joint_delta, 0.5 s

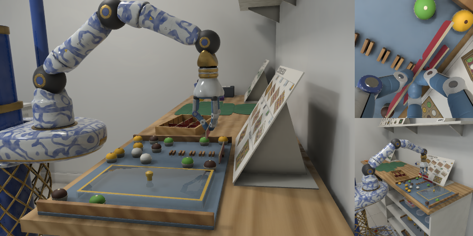R joints 5 47 -3 69 2 64 -8, 635 -71 94, 1 0 -100, 100 -1 1, 0, tips 0 -8 146, 5 5 145, -5 4 146. Torso joints 505. Base. Camera 729 -1019 307, -20 96 -19, 98 19 -4

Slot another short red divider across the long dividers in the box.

R440435545590469478430530t500525483i471482474m528482474 B500500500
